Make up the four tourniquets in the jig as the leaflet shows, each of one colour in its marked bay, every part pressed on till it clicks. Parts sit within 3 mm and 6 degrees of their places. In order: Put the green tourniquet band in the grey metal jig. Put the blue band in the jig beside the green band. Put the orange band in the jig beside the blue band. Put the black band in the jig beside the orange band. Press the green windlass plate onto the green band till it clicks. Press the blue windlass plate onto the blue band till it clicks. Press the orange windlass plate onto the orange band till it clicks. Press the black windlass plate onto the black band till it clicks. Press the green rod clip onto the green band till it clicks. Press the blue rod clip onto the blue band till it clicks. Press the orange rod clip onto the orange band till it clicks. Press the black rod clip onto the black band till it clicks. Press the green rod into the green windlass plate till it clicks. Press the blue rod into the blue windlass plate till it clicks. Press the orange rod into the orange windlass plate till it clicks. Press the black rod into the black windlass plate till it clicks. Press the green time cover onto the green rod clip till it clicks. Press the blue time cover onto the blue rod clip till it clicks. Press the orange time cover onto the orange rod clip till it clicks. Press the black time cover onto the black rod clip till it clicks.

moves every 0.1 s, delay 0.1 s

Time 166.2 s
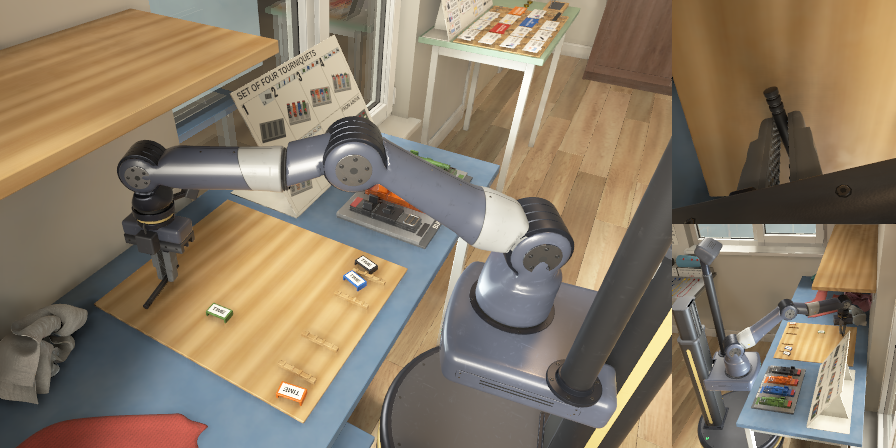C540 R425672417498600493596500471010e511605419

R552492522501521499500
R556493523501523499500
R556495523501525498500
R556495523501527498500
R555494523501528499500
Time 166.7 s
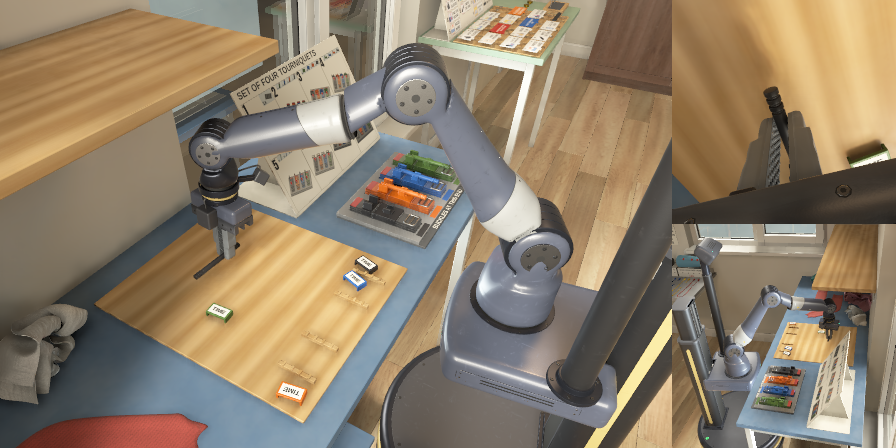C540 R453668428496600495577500436010e534579423

R556494524501529499500
R556495524500530499500
R555495523500530500500
R555494523501530500500
R555494523501530500500
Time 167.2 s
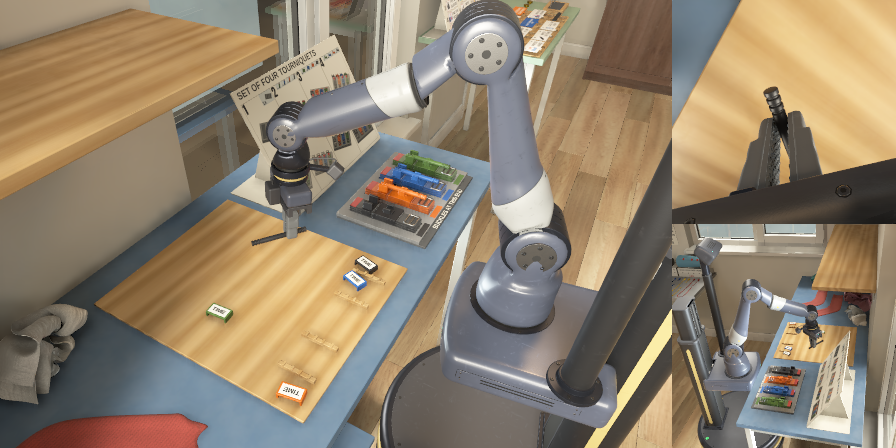C540 R483665440494600498531500405010e558565424

R555494524500529500500
R555494524500528500500
R554495523500526500500
R554495523500524500500
R551495523500522500500
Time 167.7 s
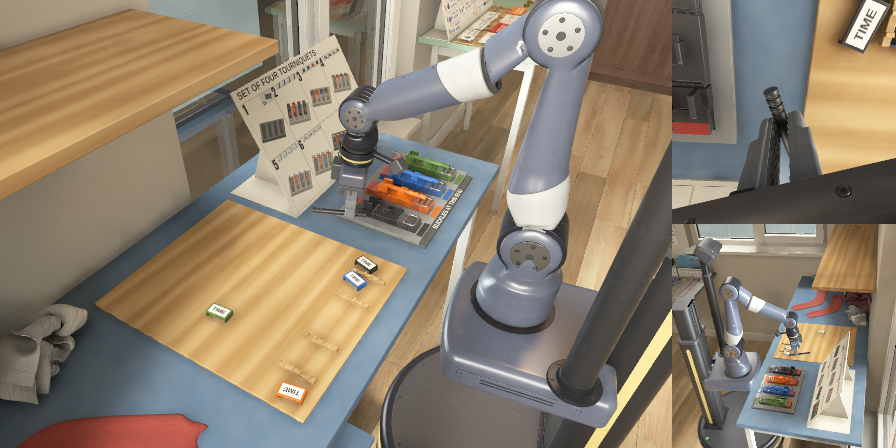C540 R516662453493600502473500404010e586558419

R546496520501518500500
R538499517501513500500
R525503512500508500500
R514506508500504499500
R506505504
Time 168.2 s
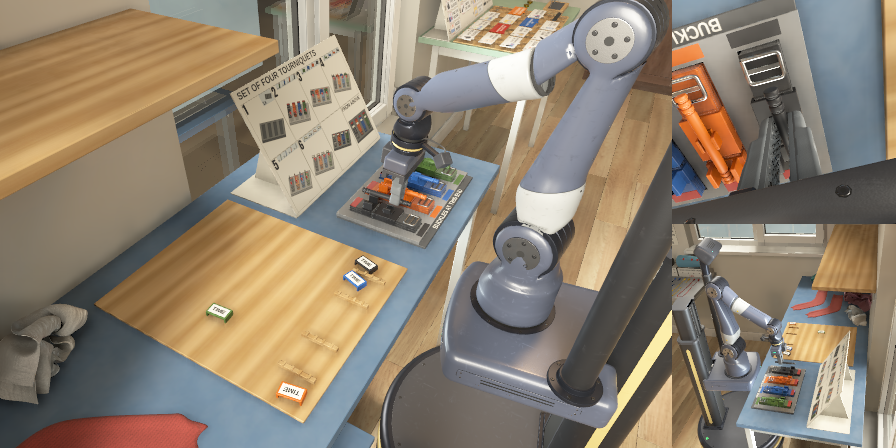C540 R536662461492600504449499414010e595558413

R501502501500500500500
R500500500
R500499501500500500500
R500500501
R499504500
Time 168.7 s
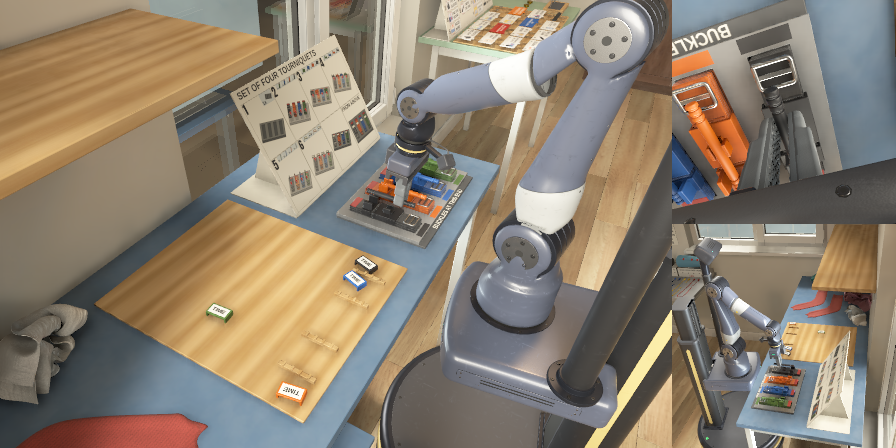C540 R538663462493600504448500415010e595558413

R499508499501500501500
R499511500
R500512500
R500512500
R500510500
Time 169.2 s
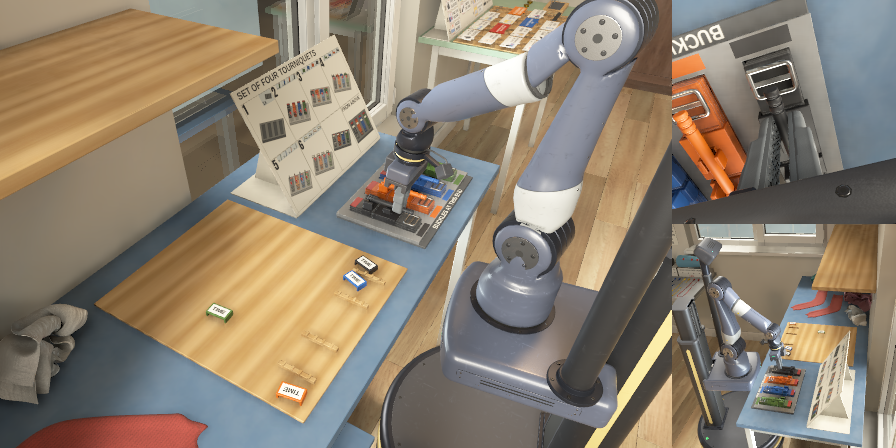C540 R537668462492600505448500415010e593558415

R500507500
R500504501
R500499500
R500495500
R500494501
hold
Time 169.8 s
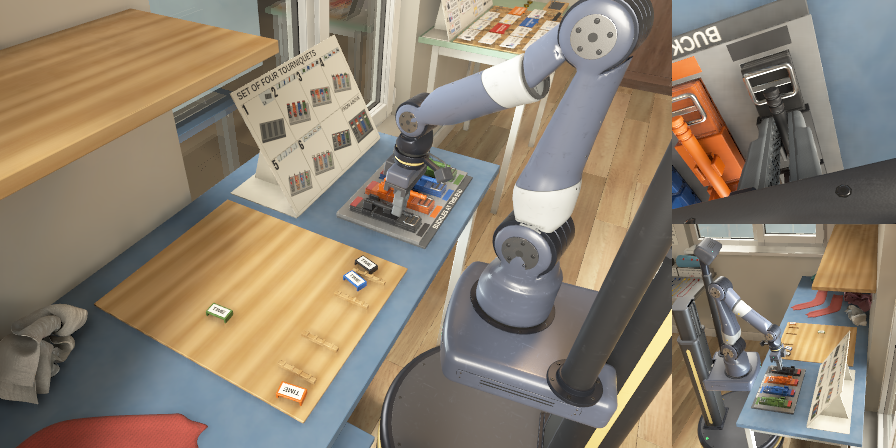C540 R537669462492600505448500415010e592558416

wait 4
R499500500
hold
hold
hold
R501503499
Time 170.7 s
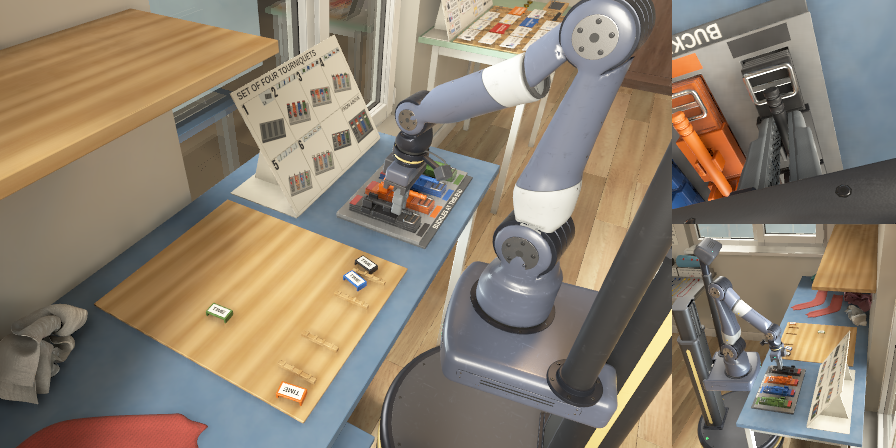C540 R537669462492600505448500415010e592558416

R501505499
R501504500
R500501501499500500540
R500500500499500500540
R500500500500500500538
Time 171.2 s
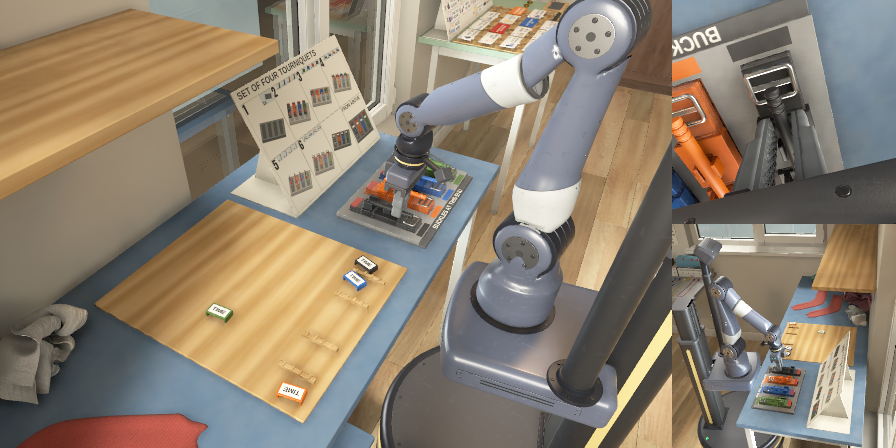C540 R537670462493600504448500414024e591558417

hold
hold
hold
hold
hold
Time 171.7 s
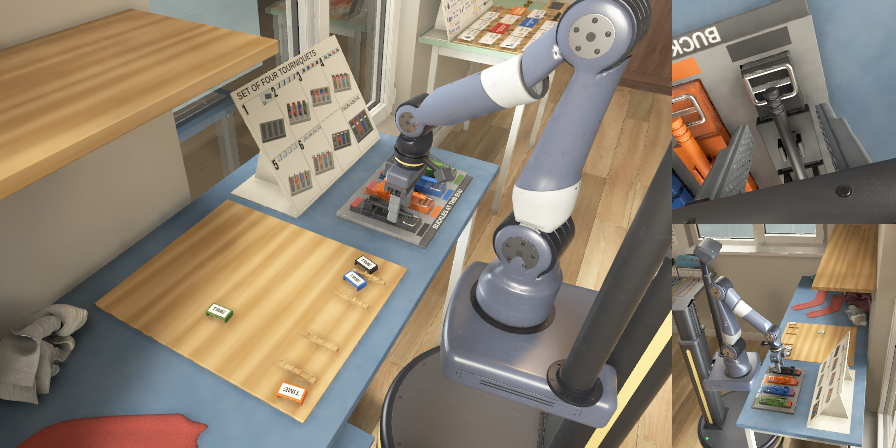C540 R537670462493600504448500414053e591558417

R500498500
R498491499500499500500
R493483496500498500500
R481483486500493499500
R467488475501486499500
R457495467501480498500
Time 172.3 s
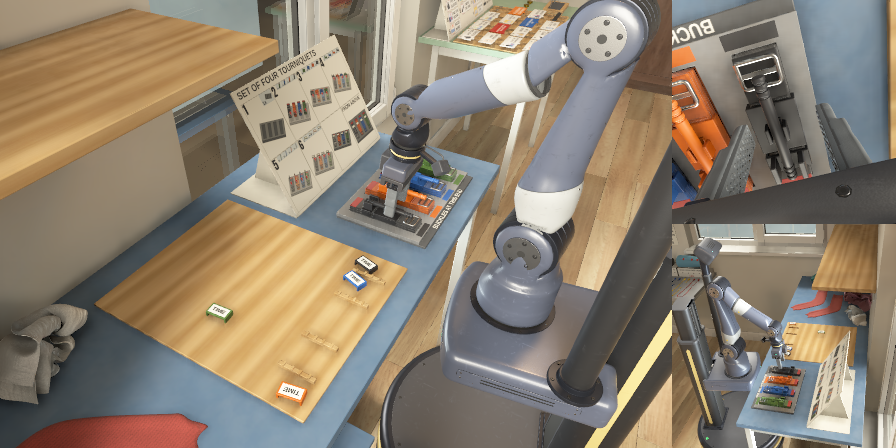C540 R531664458493600504455501411053e592558416

R452500462500476498500
R451502461500472498500
R451501462500470498500
R449501461500468498500
R450502461500467498500
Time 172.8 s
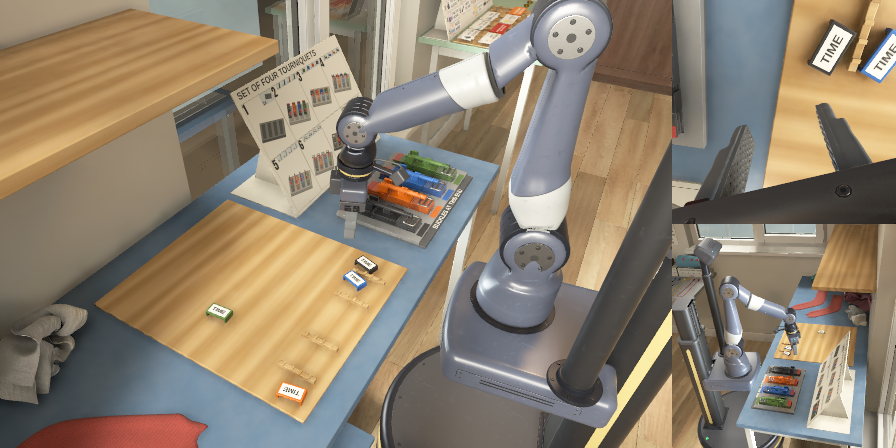C540 R507663440496600504498504400053e579559420

R449502460499466499500
R450502461499467499500
R451502460499467498500
R451502460499468499500
R450502461499471499500
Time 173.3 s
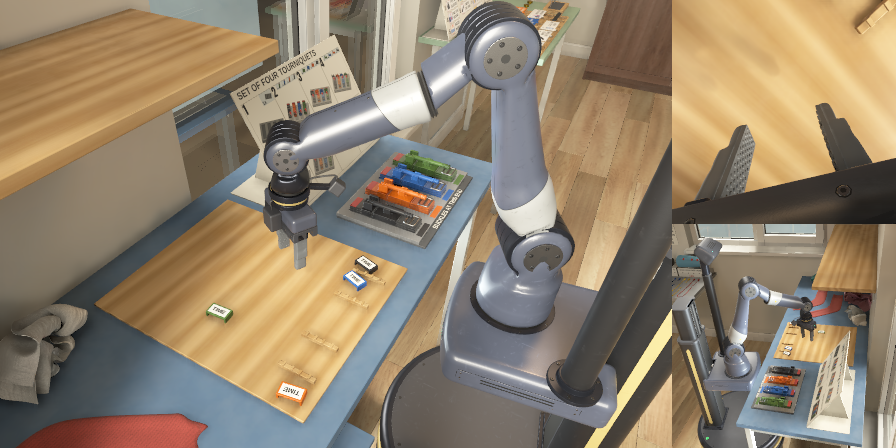C540 R476664416499600501562502421053e550568416

R452502463499474499500
R457503467499478500500
R463504472499483500500
R475507481499489500500
R487509490500495501500
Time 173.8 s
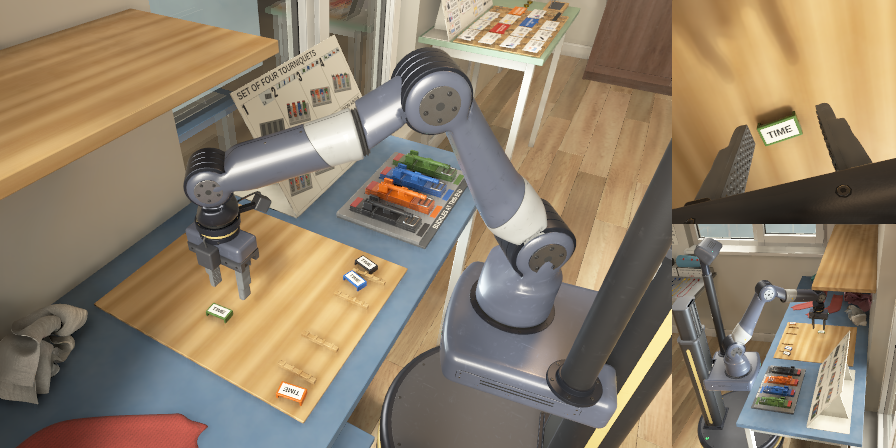C540 R454666400500600500587500451053e533579410

R495506496500498501500
hold
hold
hold
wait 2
R502498501
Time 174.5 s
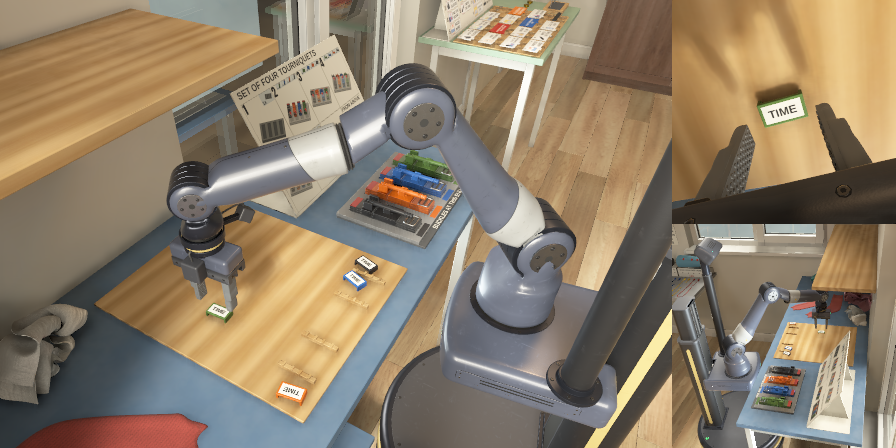C540 R450669397500600500590500456053e530582408

hold
hold
hold
R501507501
R501514501
R501516501
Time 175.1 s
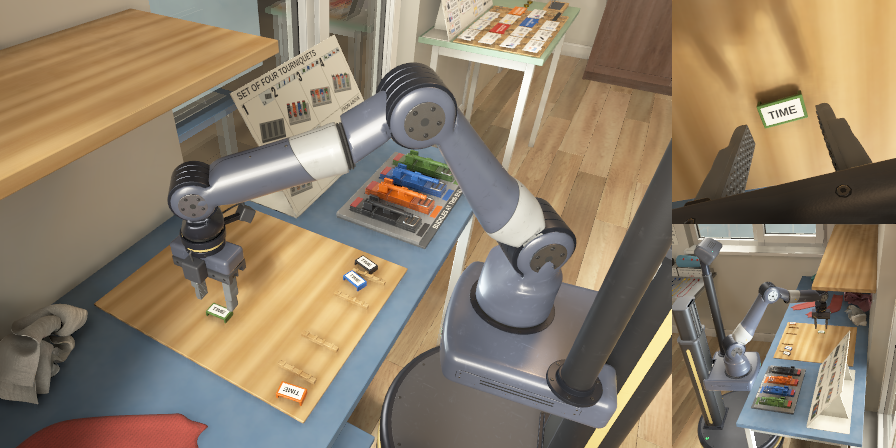C540 R450670397500600500590500456053e530582408

R500513500
R501511500
R501507500
R501503501
hold
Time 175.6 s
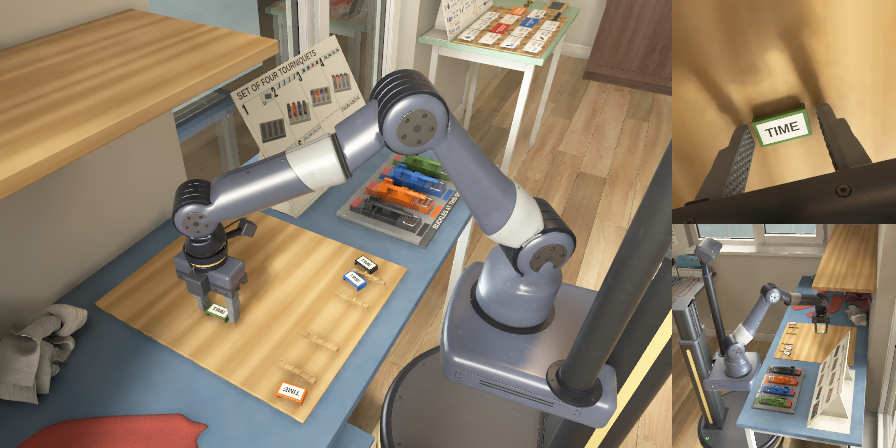C540 R450677397500600500590500456053e527584408

hold
R501499500500500500460
R501499500500500500460
R501500501500500500460
R501500501500500500460
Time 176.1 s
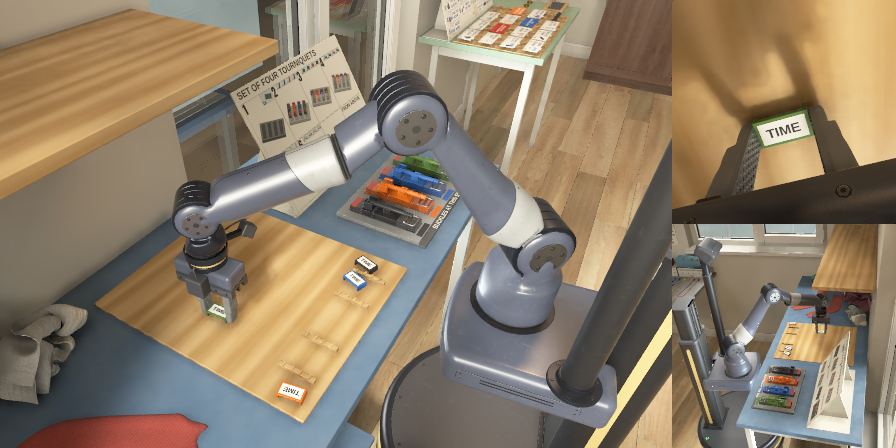C540 R450677397500600500590500456042e527585408

R501500501500500500490
R501500501500500500490
R501500501500500500490
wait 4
R501490501
R503480503500501500500
R512474514499504501500
R522475527499507500500
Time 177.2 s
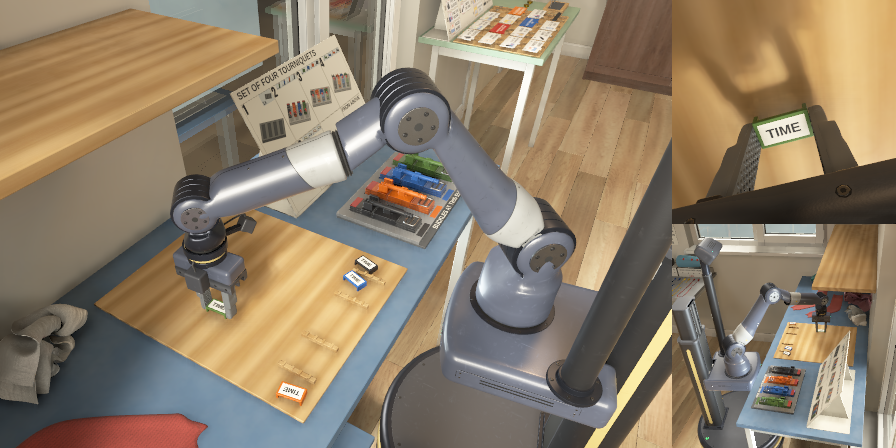C540 R451673398500600500589500455042e529583408

R531483539500510500500
R537492545501514500500
R539495549500517500500
R539496549500518499500
R540497549500518499500
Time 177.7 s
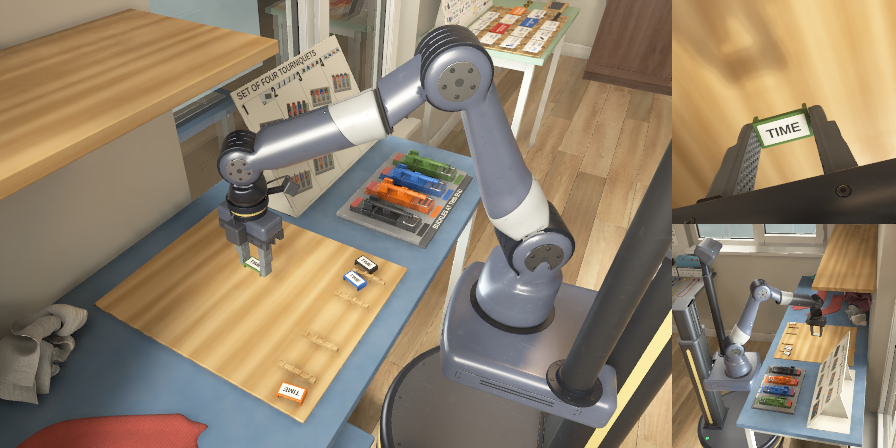C540 R470666421500600499575500434042e548569419

R541497549501519500500
R541497549501521500500
R541497550500522499500
R540496549500522499500
R539496549501522500500
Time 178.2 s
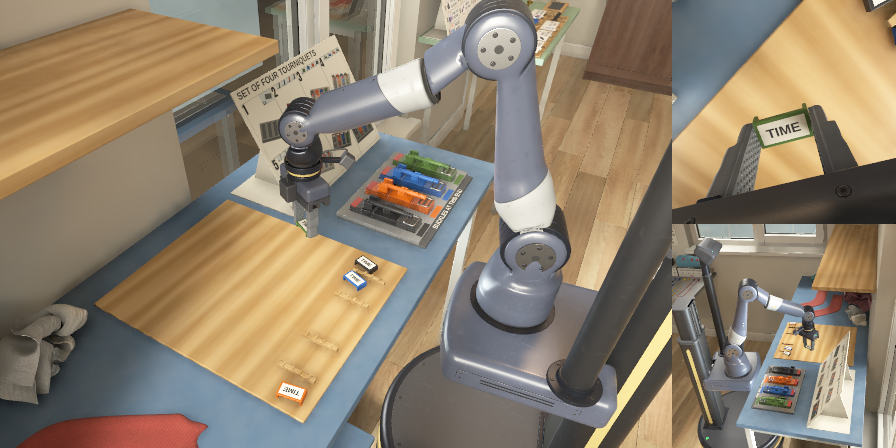C540 R490665444500600499548499412042e561564425

R539497549501522500500
R539498549500522499500
R539498549501523499500
R540497549501522499500
R539496549501521500500
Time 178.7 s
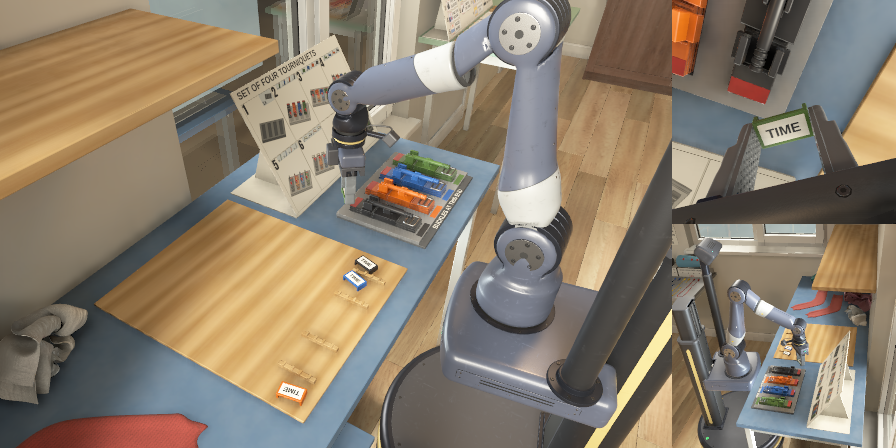C540 R514663473500600500503500400042e573561431

R538496550500521500500
R538495550500520499500
R538496549501518499500
R539497550501517499500
R539497548501516499500
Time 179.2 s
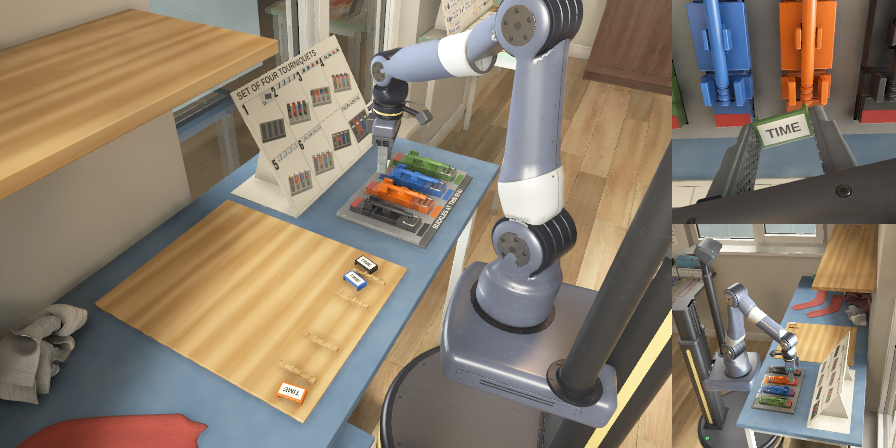C540 R536661499499600499467499406042e577562439

R535498544501513499500
R529500537501510500500
R519504525500507500500
R510507514
R504505507501501499500
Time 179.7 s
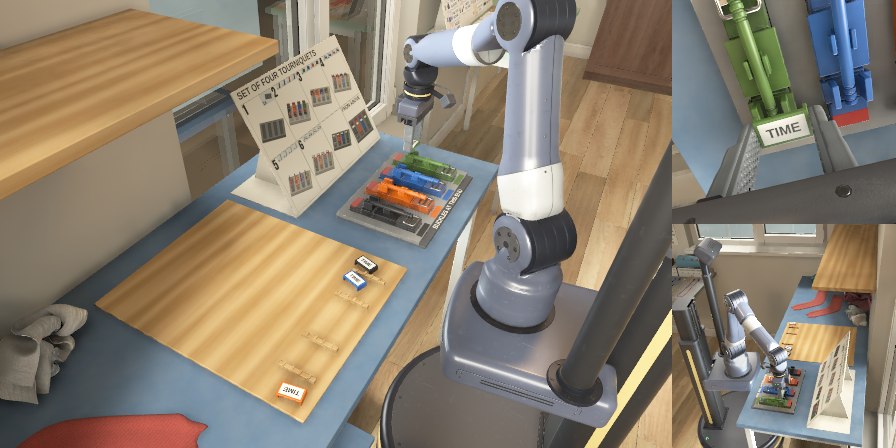C540 R552662518499600499449499414042e579565448

hold
R500500500
hold
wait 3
R499500499
hold
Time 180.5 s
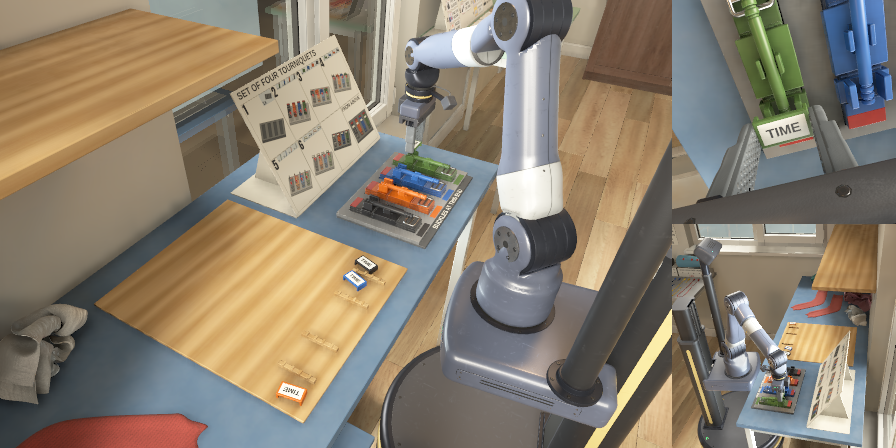C540 R552663519500600500448500414042e579565449

hold
hold
R500503500499501500500
R500507501
R500509501
R500509500
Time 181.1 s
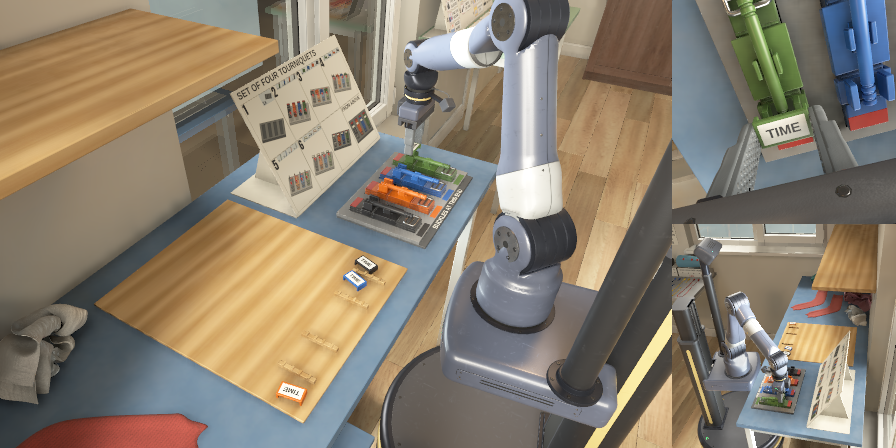C540 R552665519500600499447500415042e578566450

R500509499
R500509500
R500507500
R500505500
R500500499
R501495499
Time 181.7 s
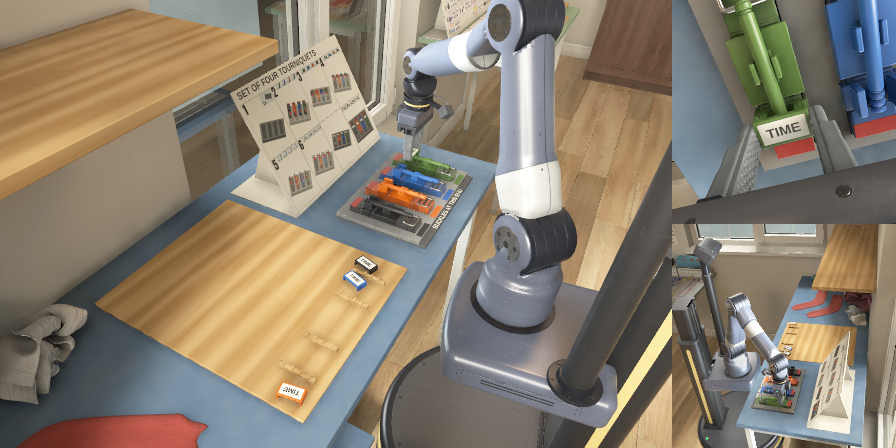C540 R552668519500600499447500415042e577566452

R501494499
hold
R500498500
hold
hold
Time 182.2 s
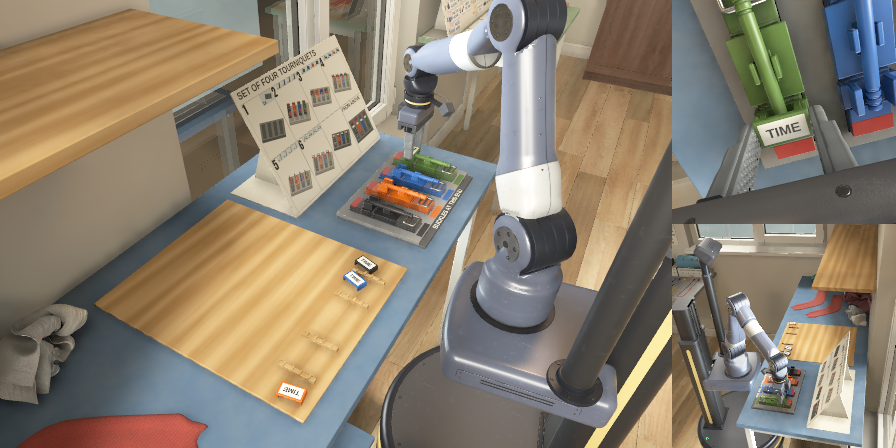C540 R552667519500600499447500415042e578566451

R500500500500500499500
R500501500
R500504500
R500505500
hold
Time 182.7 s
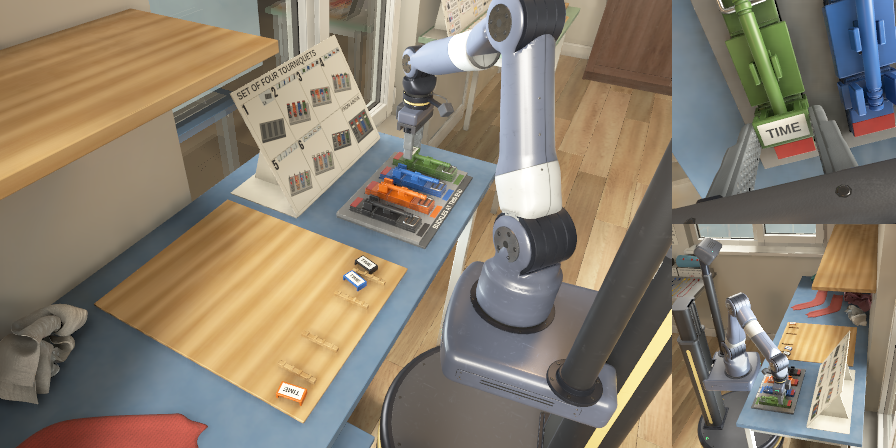C540 R552668519501600499447500415042e577566452

R500500499500500500515
R500500499500500500511
hold
R501500500
R501495500
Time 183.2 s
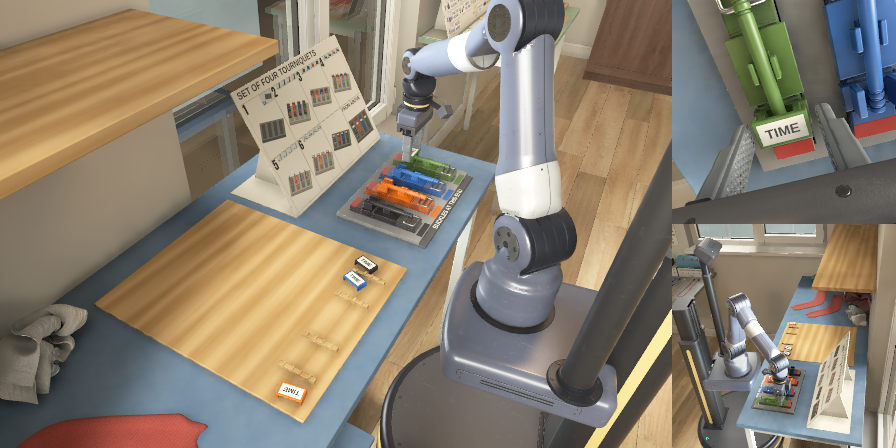C540 R552669519501600499448500415053e577566452

R500486499
R497479491500498500500
R492477478500494500500
R487483465500490500500
R482493452499487500500
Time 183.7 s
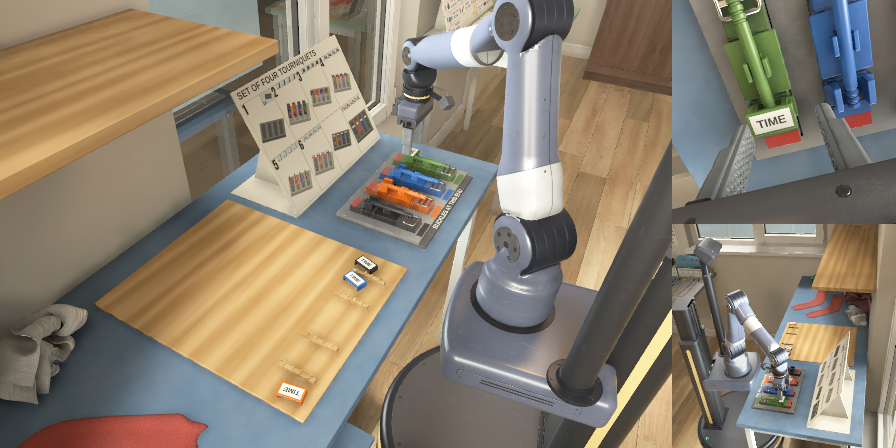C540 R550661515501600500451500413053e579564445

R479501446499484500500
R479503445500481501500
R480504445500479501500
R480504444499478501500
R480504444499478500500
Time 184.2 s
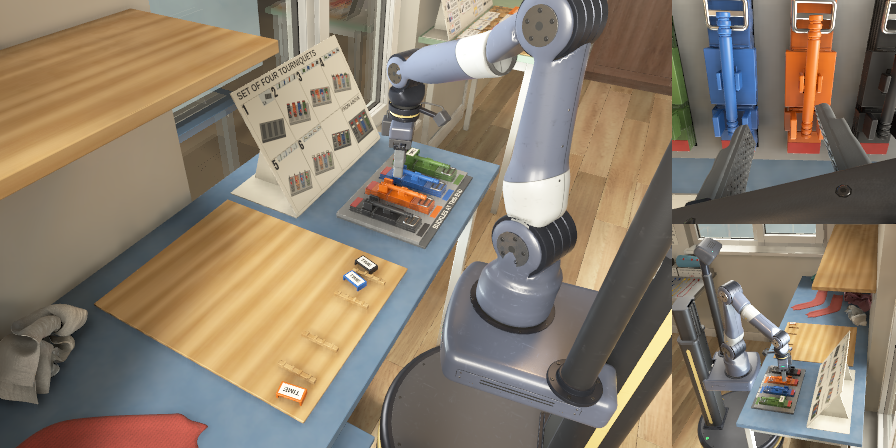C540 R538661483501600500485500401053e583559425

R480504444499477500500
R479504444499477501500
R479504444499477501500
R480504445499477501500
R480504444499478501500
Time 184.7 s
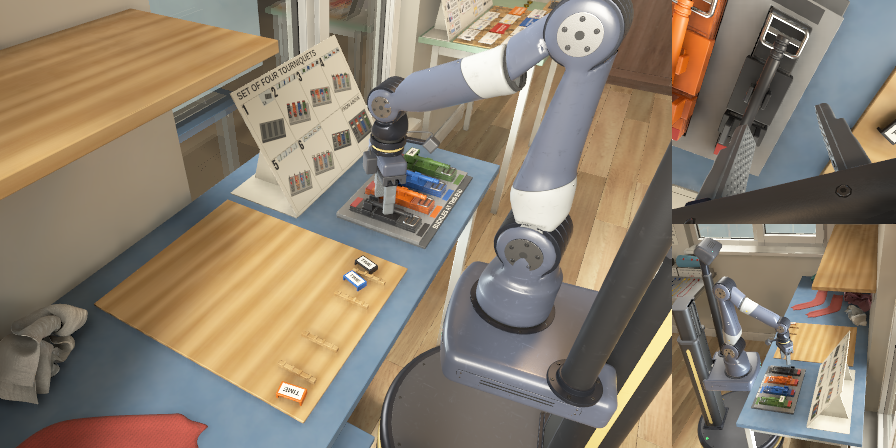C540 R526663453501600500528500404053e588558418

R479503444499480501500
R478504445499481500500
R480504449499484500500
R483505456499488501500
R487507468499492501500
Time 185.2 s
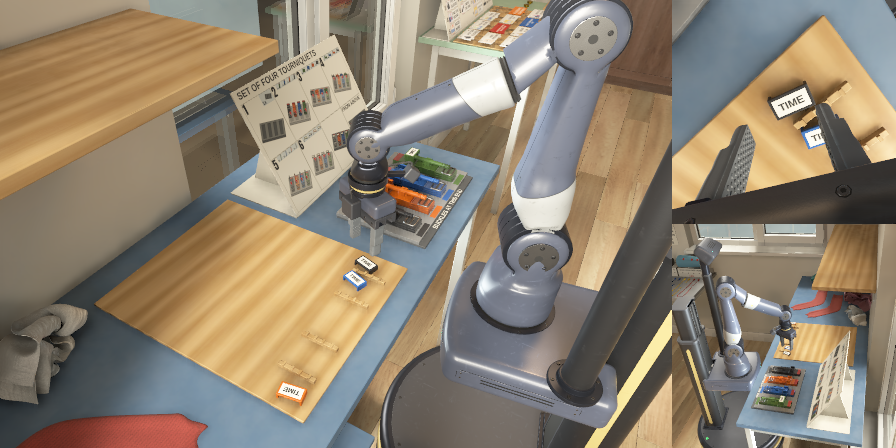C540 R516665427501600501557500418053e585558418

R492510481499495500500
R496509491
R499504497
hold
hold
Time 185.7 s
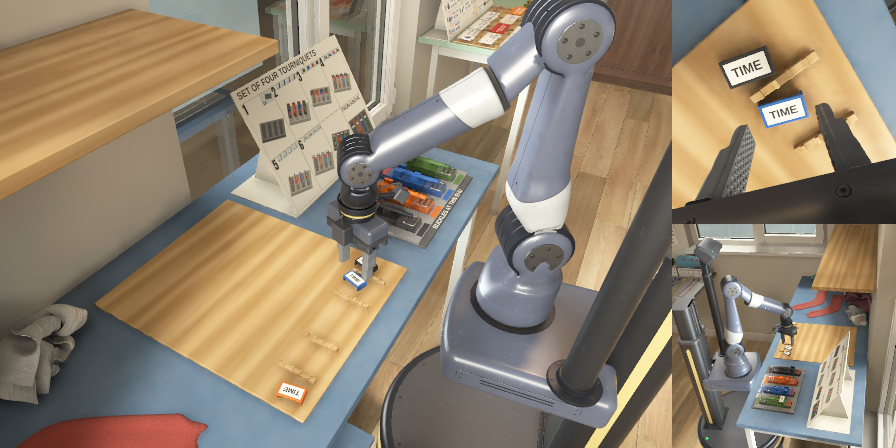C540 R512669417500600500564500423053e579559417

R500507500500499501500
R500514500
R501516501
R501514501
R500511500
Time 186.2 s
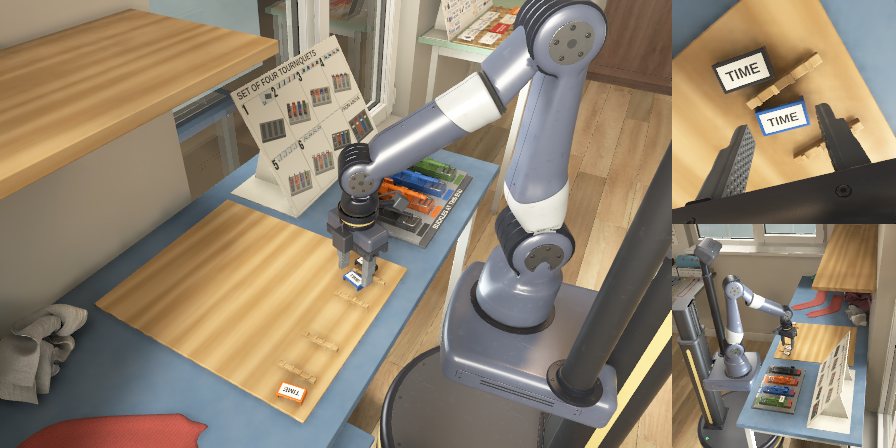C540 R512674417500600500565500424053e575560417

R500508500
R501504501
hold
hold
R500500500500500500460
